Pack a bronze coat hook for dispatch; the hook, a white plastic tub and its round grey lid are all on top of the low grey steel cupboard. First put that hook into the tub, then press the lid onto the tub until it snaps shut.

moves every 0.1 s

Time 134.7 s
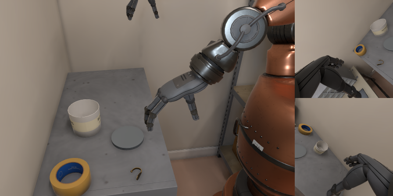C534 R497557476500600500401500488081t513490603i518589604m503590605r489590602e595491479 L512576350501600500599499513081t513510603i518411604m503411605r489410602e604492349

hold
R500502500 L500502500
R500509500e500509500 L500509500e500509500
R501517500e500518500 L500517500e501518500
R501523500e500522500 L501523500e500522500
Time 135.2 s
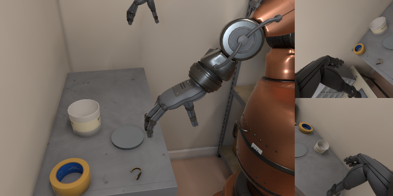C534 R497562476500600500401500488081t513490603i518589604m503590605r489590602e595495479 L512582350501600500599499513081t513510603i518411604m503411605r489410602e604496349

R500525500e499521500 L500525500e498521501
R500523500e499521500 L500523500e498521501
R500520500e500521500 L500520500e500520500
R500519500e500520500 L501519500e501520500
R500517500e501520500 L501517500e501520499
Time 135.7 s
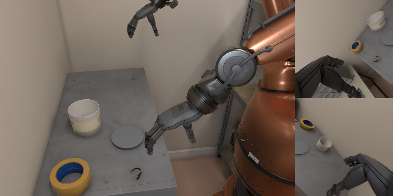C534 R497574476500600500401500488081t513490603i518589604m503590605r489590602e595506479 L512593350501600500599499513081t513510603i518411604m503411605r489410602e604508349

R500512500e502519500 L500512500e503518499
hold
hold
hold
hold
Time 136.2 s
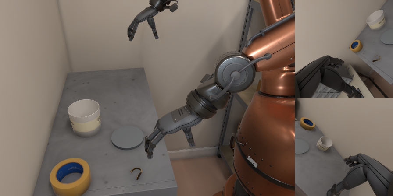C534 R497576476500600500401500488081t513490603i518589604m503590605r489590602e595511479 L512596350501600500599499513081t513510603i518411604m503411605r489410602e604512349

hold
R493508492500499500500t500507501i500492501m500492500r500492500
R485516483500498500500t500512501i500488501m500488500r500488500
R478523476500497500500t500512501i500487501m500488500r500488500
R474527473500497500500t500512500i500489500m500488500r500489500
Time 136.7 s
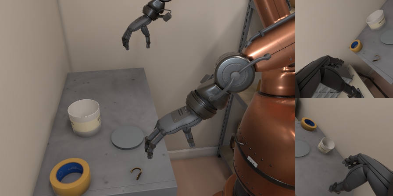C534 R489584468501600500401501484063t513501605i518576606m503578605r490578602e588513476 L512596350501600500599499513081t513510603i518411604m503411605r489410602e604512349

R473529471500497500500t500512500i500489500m500488500r500488500
R472529470500496501500t500512500i500490500m500488500r500488500
R472529469500496501500t500512500i500489500m500488500r500488500
R472529470500497500500t500501500i500499500m500498500r500494500
R472529470500497500500t501511498i500493499m500497499r500494500
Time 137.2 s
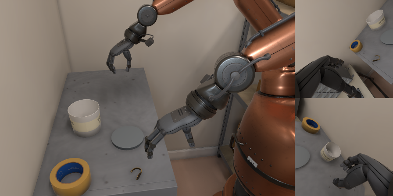C534 R475599453501600500402501478035t513515605i518563606m503563605r490562602e570524466 L512596350501600500599499513081t513510603i518411604m503411605r489410602e604512349

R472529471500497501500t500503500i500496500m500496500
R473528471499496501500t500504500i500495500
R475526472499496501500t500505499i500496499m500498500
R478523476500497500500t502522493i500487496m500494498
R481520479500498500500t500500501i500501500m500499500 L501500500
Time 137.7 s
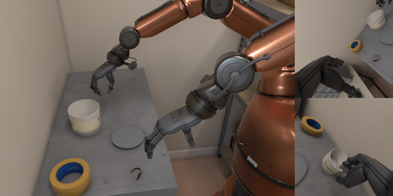C534 R459615437501600500404501472012t514530602i518552603m503557604r490559602e555541458 L512596350501600500599499513081t513510603i518411604m503411605r489410602e604512349

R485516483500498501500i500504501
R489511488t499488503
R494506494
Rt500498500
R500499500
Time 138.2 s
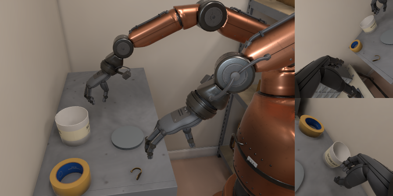C534 R455619433500600500405500470026t513520605i518559605m503558605r490559602e550550454 L512596350501600500599499513081t513510603i518411604m503411605r489410602e604512349

hold
hold
hold
R497499497498497503500
R494500494496493506500
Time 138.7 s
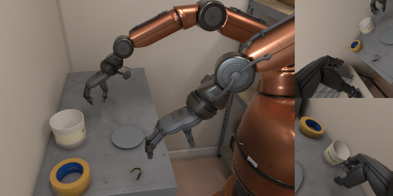C534 R455619432498600499405498469026t513520605i518559605m503558605r490559602e550550455 L512596350501600500599499513081t513510603i518411604m503411605r489410602e604512349

R491501492495490509500
R489501490495488511500
R488501489494488511500
R488501489493488511500
R490502491494489511500
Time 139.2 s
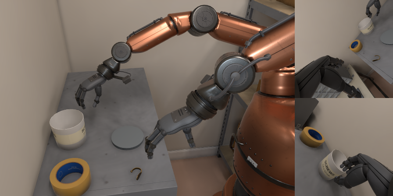C534 R447620425479597485418474449026t513520605i518559605m503558605r490559602e547558465 L512596350501600500599499513081t513510603i518411604m503411605r489410602e604512349

R492505494495490510500
R494512496496494506500
R496520497498498503500
R499525498
R501525500
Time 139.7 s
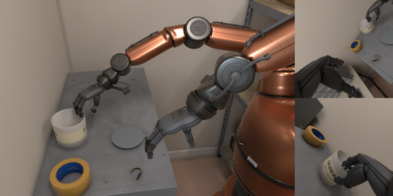C534 R445629423472594480424466444026t513520605i518559605m503558605r490559602e545571469 L512596350501600500599499513081t513510603i518411604m503411605r489410602e604512349

R505519503
R509511507
R514504512
R518501516
R521499519
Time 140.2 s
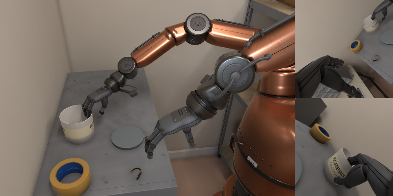C534 R450634428472594480424466444026t513520605i518559605m503558605r490559602e547570478 L512596350501600500599499513081t513510603i518411604m503411605r489410602e604512349

R523499522
R524499523
R523499523
R523500522
R523500522
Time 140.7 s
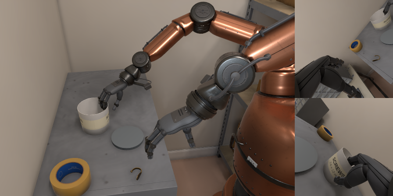C534 R465634441472594480424466444026t513520605i518559605m503558605r490559602e555564495 L512596350501600500599499513081t513510603i518411604m503411605r489410602e604512349

R521500520
R517499516
R510500509
hold
hold
